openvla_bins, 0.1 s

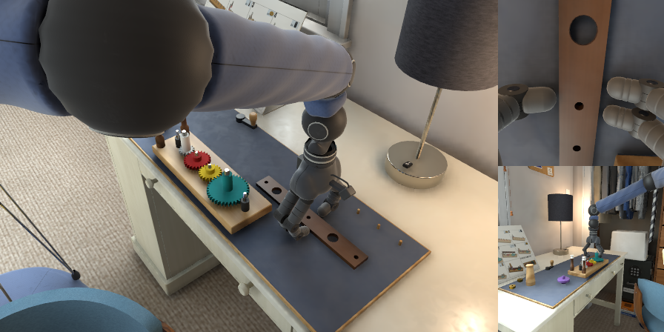R 132 119 903, 1 75 66, -79 41 -46, 46, tips 0 -35 159, 15 33 160, -15 34 160. Base. Camera 701, -1 -75 -66

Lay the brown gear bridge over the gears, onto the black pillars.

128 128 128 128 128 128 75 128 130 128 128 126 128 128 126 128 128 128 128
